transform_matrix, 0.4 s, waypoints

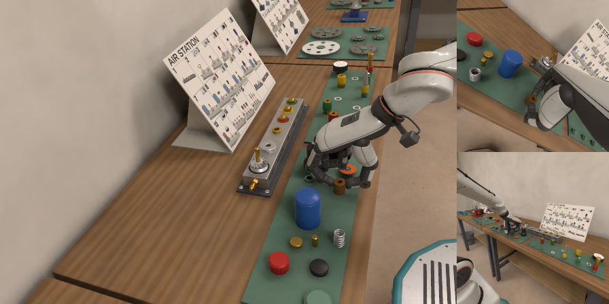R 479 144 13, 0 0 -100, 100 1 0, 9, tips 25 44 154, 25 85 157, 9 63 90, -14 59 80, -31 59 73. Base. Camera 396 801 598, 38 -72 -58, -92 -37 -13
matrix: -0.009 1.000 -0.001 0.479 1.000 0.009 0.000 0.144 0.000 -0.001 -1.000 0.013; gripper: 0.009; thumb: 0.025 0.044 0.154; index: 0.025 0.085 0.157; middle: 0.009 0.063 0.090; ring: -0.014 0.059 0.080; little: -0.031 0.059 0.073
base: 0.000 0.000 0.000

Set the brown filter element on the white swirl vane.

matrix: -0.009 1.000 0.001 0.479 1.000 0.009 0.001 0.144 0.001 0.001 -1.000 0.025; gripper: 0.000; thumb: 0.025 0.052 0.151; index: 0.026 0.076 0.153; middle: 0.009 0.064 0.089; ring: -0.015 0.060 0.080; little: -0.031 0.060 0.072
